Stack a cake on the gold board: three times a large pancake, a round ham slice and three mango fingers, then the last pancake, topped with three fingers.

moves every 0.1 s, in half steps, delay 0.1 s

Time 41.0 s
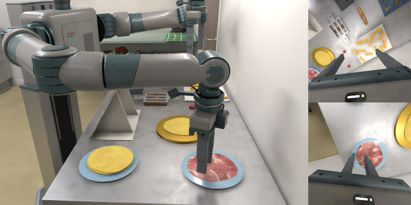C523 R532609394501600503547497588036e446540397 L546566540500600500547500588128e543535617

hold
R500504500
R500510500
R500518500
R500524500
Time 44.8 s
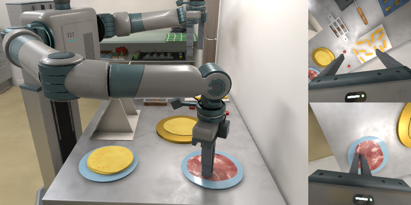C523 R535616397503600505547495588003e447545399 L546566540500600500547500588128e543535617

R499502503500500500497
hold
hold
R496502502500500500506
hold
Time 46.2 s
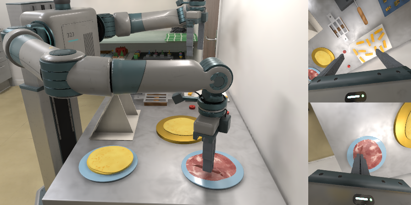C523 R535612398502600502547497588002e448542399 L546566540500600500547500588128e543535617

R500470504495500504500
R500476504
R499482503
hold
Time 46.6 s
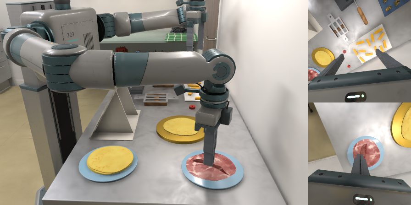C523 R536608398500600501547500588002e450540400 L546566540500600500547500588128e543535617

hold
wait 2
R499492503
R500486506
R502476510
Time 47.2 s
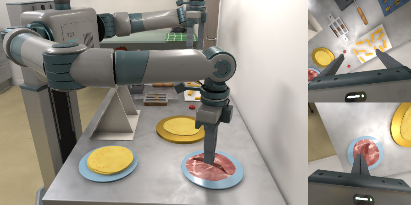C523 R536607398500600500547500588002e450539401 L546566540500600500547500588128e543535617

R504466514
R505456517
R507446521
R506436526
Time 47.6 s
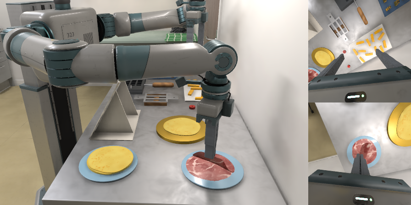C523 R537603400500600500547500588002e451537401 L546566540500600500547500588128e543535617

R505426528
R504422531
R499420535
R493430546
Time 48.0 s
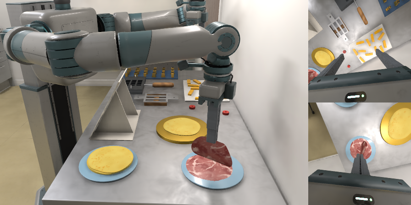C523 R538593404500600500547500588002e452532403 L546566540500600500547500588128e543535617

R488442559
R482462571
R480476576e499482503
R478486581
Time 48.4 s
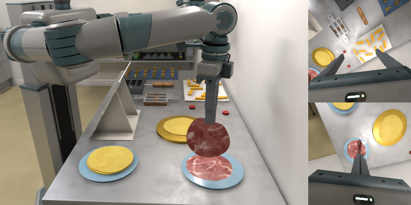C523 R537583412500600500547500588002e452527404 L546566540500600500547500588128e543535617

R478492583
R477494585
R477496584
R477494584
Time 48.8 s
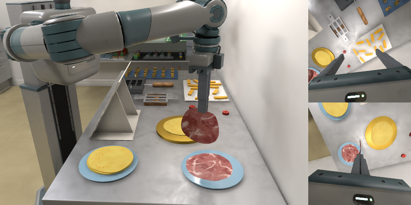C523 R534582425500600500547500588002e452524404 L546566540500600500547500588128e543535617

R477494584
R479494585
R479496585
R481498584
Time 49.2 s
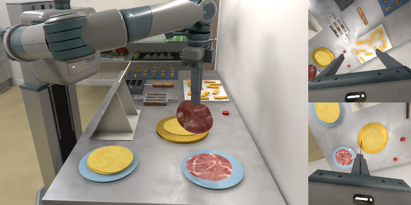C523 R531581438500600500547500588002e453524405 L546566540500600500547500588128e543535617

R484498585
R488500585
R491500586
R495504587
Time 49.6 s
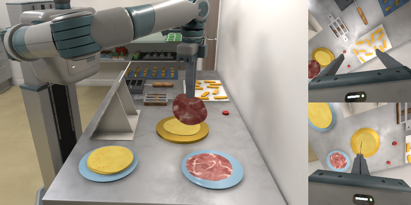C523 R529581453500600500547500588002e457523409 L546566540500600500547500588128e543535617

R500504587
R506506586
R511508582
R513508573
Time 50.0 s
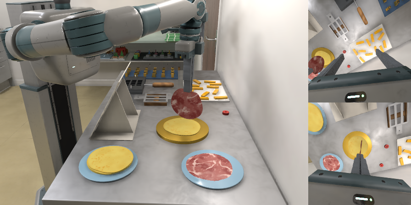C523 R529582465500600500547500588002e462523414 L546566540500600500547500588128e543535617

R515506561
R510504546
R507502532
R503500518
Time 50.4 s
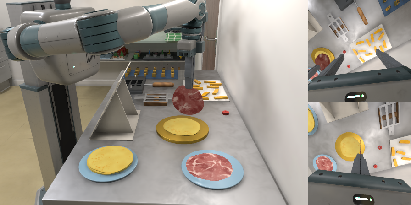C523 R532583476500600500547500588002e467523420 L546566540500600500547500588128e543535617

hold
hold
hold
hold
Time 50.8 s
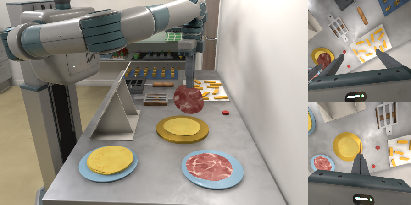C523 R532584478500600500547500588002e468524422 L546566540500600500547500588128e543535617

hold
hold
hold
hold
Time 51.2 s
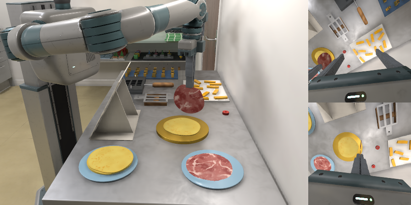C523 R532584478500600500547500588002e469524422 L546566540500600500547500588128e543535617

hold
hold
hold
hold
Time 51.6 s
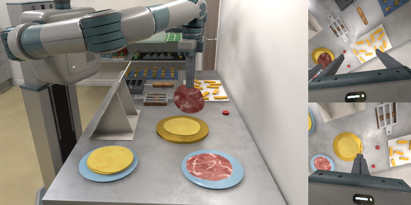C523 R532584478500600500547500588002e469524422 L546566540500600500547500588128e543535617

hold
hold
hold
hold
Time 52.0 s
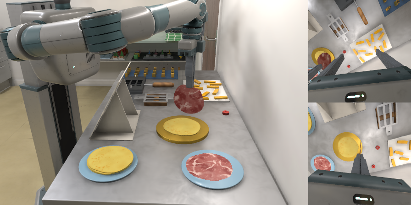C523 R532584478500600500547500588002e469524422 L546566540500600500547500588128e543535617

hold
hold
hold
hold
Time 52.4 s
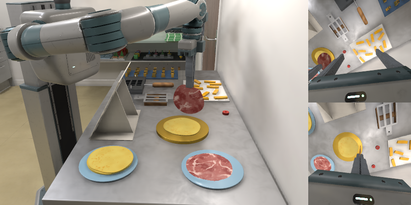C523 R532584478500600500547500588002e469524422 L546566540500600500547500588128e543535617

hold
hold
R498504496
R499508492
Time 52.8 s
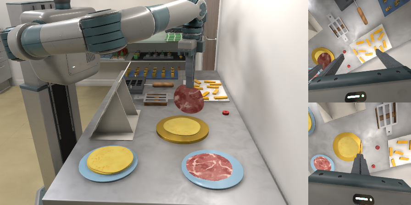C523 R532584478500600500547500588002e469524422 L546566540500600500547500588128e543535617

R496514486
R494520481
R492522475503500497500
R488524472
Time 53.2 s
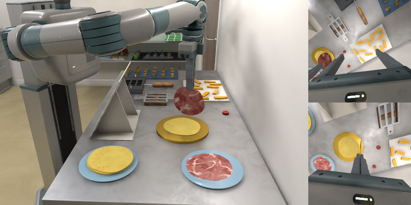C523 R532586476500600500547500588002e468525421 L546566540500600500547500588128e543535617

R486522471505500496500e478516468
R484524472506500498500
R485526474507500497500
R483528475509500496500
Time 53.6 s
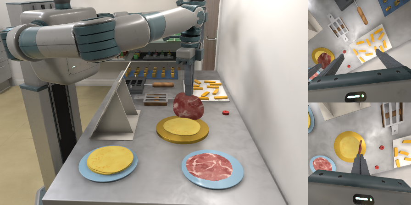C523 R531589472502600502547497588002e465527416 L546566540500600500547500588128e543535617

R483526475509500496500
R483526475508500494500
R483526475508500494500
R483526475508500494500
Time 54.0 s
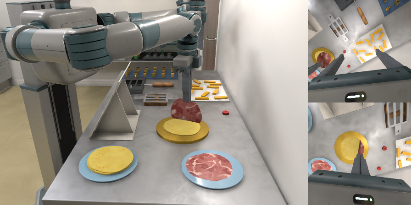C523 R529594468503600507547492588002e460531410 L546566540500600500547500588128e543535617

R485526474509500496500
R485526474509500496500
R485526476509500496500
R485526474509500496500
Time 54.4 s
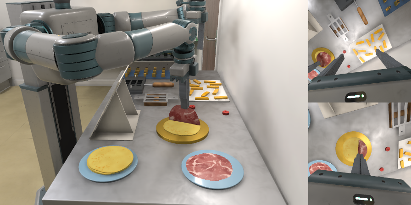C523 R527598464506599512546487588002e455536405 L546566540500600500547500588128e543535617

R485526476508500494500
R485526474508500494500
R485524476508500494500
R483526475509500496500
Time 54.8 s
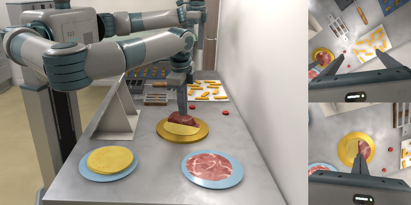C523 R525603460509598516546482587002e450540400 L546566540500600500547500588128e543535617

R483526475509500496500
R485526476507500497500
R487522479507500497500
R489516485
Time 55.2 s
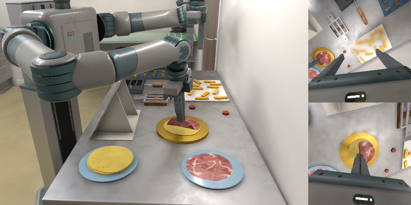C523 R523607456511597521546477586002e444544396 L546566540500600500547500588128e543535617

hold
hold
hold
hold
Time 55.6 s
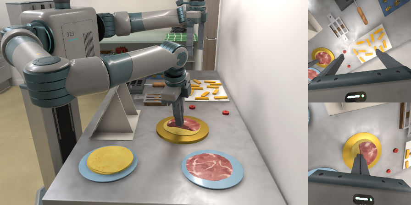C523 R522609454512597523545474585002e441546394 L546566540500600500547500589128e543535617

R496502495501500497500
R494504490
R489508485503500497500
R488510481506500498500
R487512479507500497500
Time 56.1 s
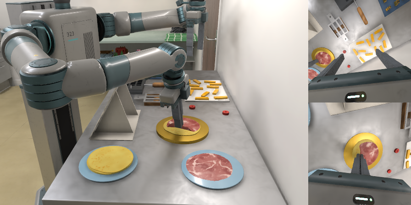C523 R521610453513596524545473585002e440547393 L546566540500600500547500588128e543535617

R487512479
R489510483506500498500
R491508489
R495504493
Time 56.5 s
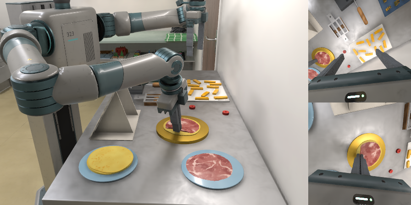C523 R519612450514595527545470584002e435549391 L546566540500600500547500588128e543535617

hold
hold
hold
R497498499499500498534
hold
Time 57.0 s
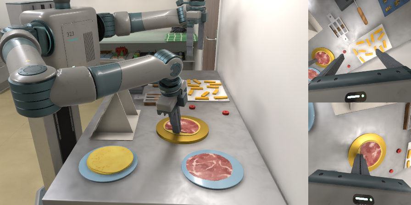C523 R519613449514595528545469584002e434550390 L546566540500600500547500589128e543535617

hold
R498498501500500500500
hold
hold
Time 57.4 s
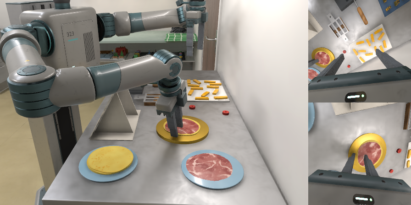C523 R519613449515595527544469584036e434550390 L546566540500600500547500588128e543535617

R497494499
R494486496498500501500
R492476490494500502500
R489464485493500503500
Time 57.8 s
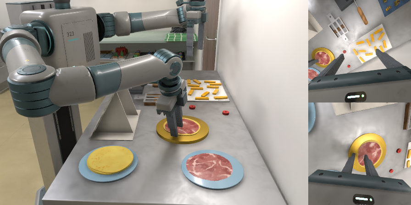C523 R519612449514595527545469584036e434550390 L546566540500600500547500588128e543535617

R483458475491500504500
R475458461490500506500e491462493
R465462443488500507500
R456472425488500507500
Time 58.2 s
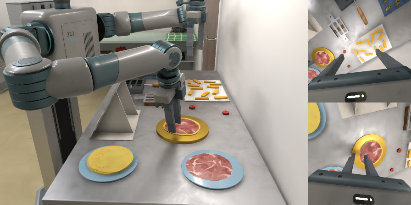C523 R516606444512597522545475586036e433545390 L546566540500600500547500588128e543535617

R448478411490500506500
R441482401490500506500
R436482395490500506500
R435482393489500505500
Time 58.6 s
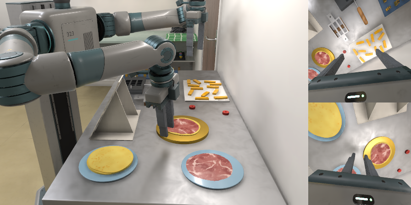C523 R508603431509598517546481587036e426541386 L546566540500600500547500588128e543535617

R431484397487500505500
R425488399487500505500
R416494409488500507500e426488479
R407500418490500506500
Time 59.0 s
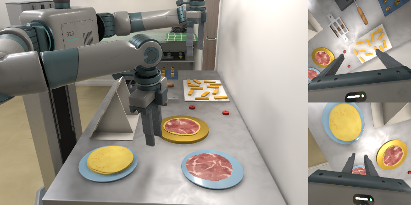C523 R498601414506599510546488588036e414539382 L546566540500600500547500588128e543535617

R399506434492500506500
R390512451493500505500
R387518467
R386524481496500502500
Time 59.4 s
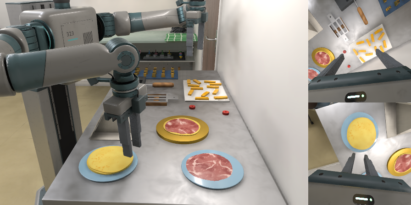C523 R480602403503600506547493588036e395539378 L546566540500600500547500588128e543535617

R394524490496500502500
R408520498
R426516501
R447512503
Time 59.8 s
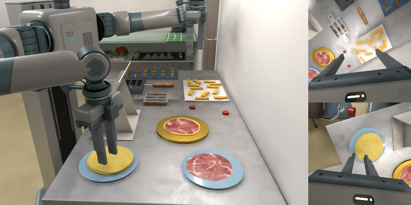C523 R466606402503600504547495588036e383541377 L546566540500600500547500588128e543535617

R466508501
hold
R490500502
hold
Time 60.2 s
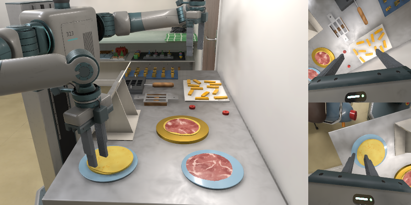C523 R461607402503600504547495588036e377541377 L546566540500600500547500588128e543535617

hold
R499498503
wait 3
R501498502
hold
hold
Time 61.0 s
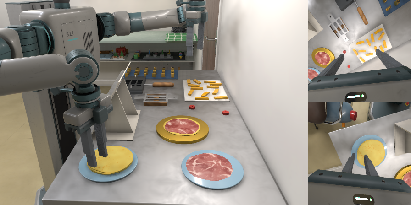C523 R461607402502600504547495588036e377541377 L546566540500600500547500588128e543535617

hold
R499498503 L499502503500494500497
L501506502500488500500e499496503
L503514501500478500497e497486508
L506518500500470500497e495478513
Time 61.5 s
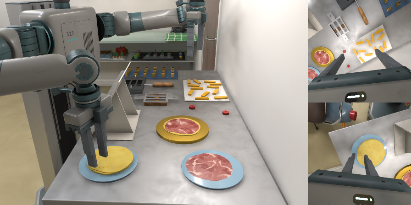C523 R461607402502600504547495588036e377541377 L546567540500600500543500590124e542535617

Re506494500 L508524499500462500497e494474516
L510526498499458498497e493472518
L511528500499454498497e493470514
L511528500499454498497e493470514
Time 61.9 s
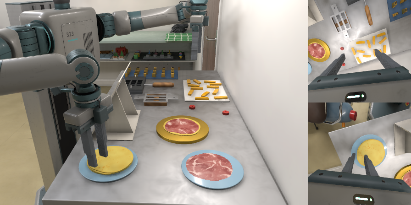C523 R461607402502600504547495588036e377541377 L548572539500600501521499598118e541530620

L511528500498452501497e494474511
L511528500498452501497
L511530500498452501497
L511530500500452500497
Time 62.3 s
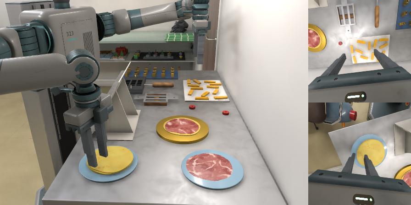C523 R461607402502600504547495588036e377540377 L549576539500600500499500600112e540527621

L511530500500454500497
L511530500500454500497
L511528500499454498497e501506497
L510528498499452498497
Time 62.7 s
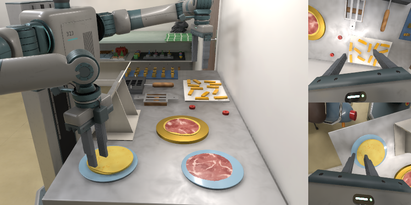C523 R461607402502600504547495588036e377540377 L551581539499600500473499596106e541528622

L508526499499452498497
L508526499500452500497
L508526499500452500497
L508526499500454500497
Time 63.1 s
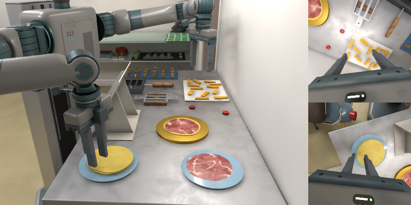C523 R461607402502600504547495588036e377540377 L553585538500600500449500586100e541529622

L506526500500454500497
L506526500499454498497
L506526500499454498497
L508532499499456498497
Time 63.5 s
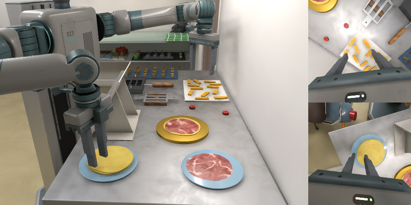C523 R461607402502600504547495588036e377540377 L554589538500600500429500570094e541531621

L513554499498468501497
L518580497498482501497e504536494
L518590497500492500497
L516584496500498500497
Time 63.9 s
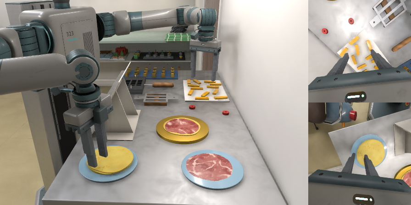C523 R461607402502600504547495588036e377540377 L557598537500600500418500557088e541535621

L509564496499500498497
L506544498499500498497
L502524499499500498497
L501512502500500500497
